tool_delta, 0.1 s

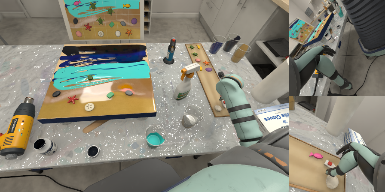R 442 563 371, 4 97 26, 99 0 -12, 37, tips 13 6 104, 13 74 105, 6 36 63. L -563 512 -90, 6 100 -5, -66 0 -75, 81, tips 13 16 100, 18 -95 101, 3 -95 102. Base. Head -25 50. Camera 612, 4 83 56, 100 -5 0

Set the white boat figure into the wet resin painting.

R498500505500500498487t499507500i500492500m500500500 L500500500t500500500i500500500 B500500500 E501500
